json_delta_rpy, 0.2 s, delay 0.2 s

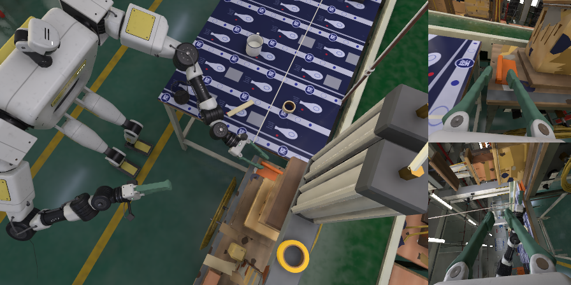R 633 -157 185, 79 61 0, 0 0 -100, 26. L 934 145 26, 95 -7 -31, -8 -100 0, 35. Camera 890 -232 1223, -16 29 -95, 89 45 -1

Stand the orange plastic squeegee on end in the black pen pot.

{"left": {"position": {"x": 0.3, "y": -0.3, "z": -0.5}, "grip": 0.00}}
